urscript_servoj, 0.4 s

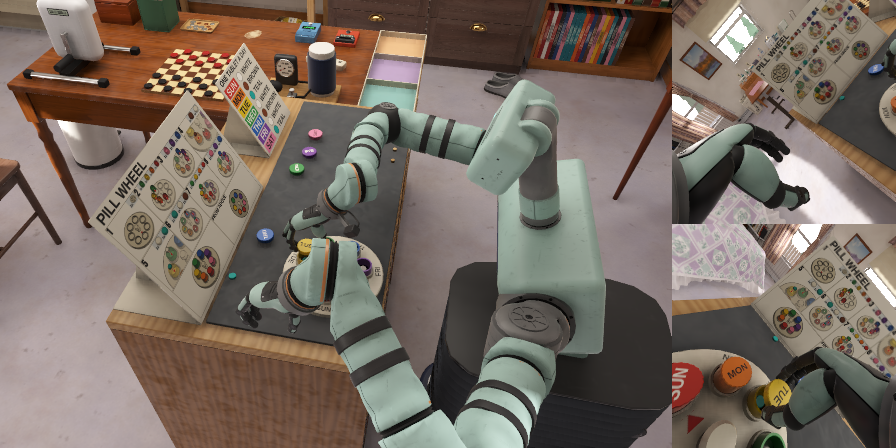R joints 104 37 -61 108 97 -119 120, 538 23 75, 0 0 -100, 99 13 0, 33, tips 13 16 105, 18 61 106, 3 63 105. L joints 105 99 -52 116 124 -99 73, 510 300 209, 0 0 -100, -100 7 0, 45, tips 13 -11 105, 18 -69 106, 3 -68 105. Torso joints 113. Camera 325 713 881, 15 -68 -72, -98 -22 1
servoj([1.8180, 0.6508, -1.0703, 1.8801, 1.6999, -2.0687, 2.0949]) # right
rq_move(151) # right
set_thumb([0.013, 0.016, 0.105]) # right
set_index([0.018, 0.061, 0.106]) # right
set_middle([0.003, 0.063, 0.105]) # right
servoj([1.8337, 1.7306, -0.9149, 2.0310, 2.1683, -1.7277, 1.2804]) # left
rq_move(112) # left
set_thumb([0.013, -0.011, 0.105]) # left
set_index([0.018, -0.069, 0.106]) # left
set_middle([0.003, -0.068, 0.105]) # left
set_torso([0.113])

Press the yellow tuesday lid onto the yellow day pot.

servoj([1.8043, 0.6393, -1.0723, 1.8810, 1.6706, -2.0554, 2.0853]) # right
rq_move(196) # right
set_thumb([0.013, 0.024, 0.103]) # right
set_index([0.017, 0.057, 0.105]) # right
set_middle([0.003, 0.060, 0.104]) # right
servoj([1.8335, 1.7311, -0.9146, 2.0312, 2.1685, -1.7266, 1.2799]) # left
rq_move(111) # left
set_thumb([0.013, -0.010, 0.105]) # left
set_middle([0.003, -0.069, 0.106]) # left
